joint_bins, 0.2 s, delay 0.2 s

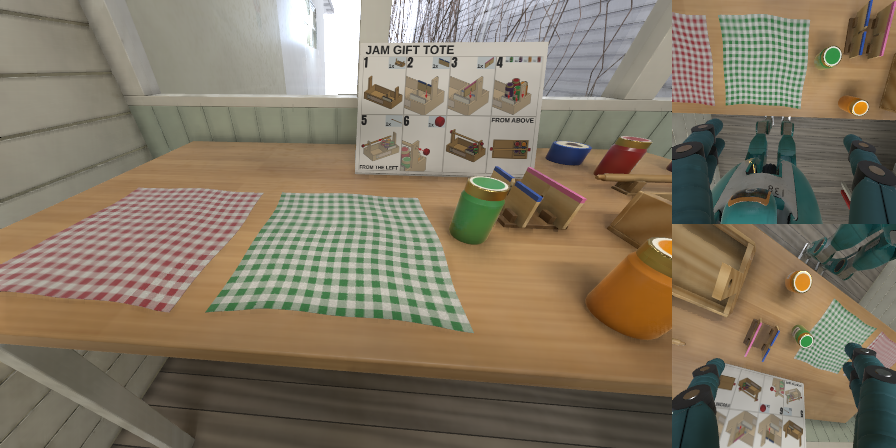R joints 80 77 -43 88 -73 102 93, 473 -319 292, 5 26 -97, -53 83 19, 126, tips 0 -75 146, 12 74 147, -12 74 147. L joints 112 29 -62 90 -72 103 -1, 367 -55 307, 0 0 -100, 0 -100 0, 126, tips 0 75 145, 12 -74 147, -12 -74 147. Torso joints 485. Base. Head 5 35. Camera 195 8 219, 82 7 -57, 9 -100 0

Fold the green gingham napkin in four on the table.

148 116 108 123 125 133 124 255 128 128 128 128 128 128 128 128 128 127 128 128 127 128 128 127 255 128 128 128 128 128 128 128 128 128 128 128 128 128 128 128
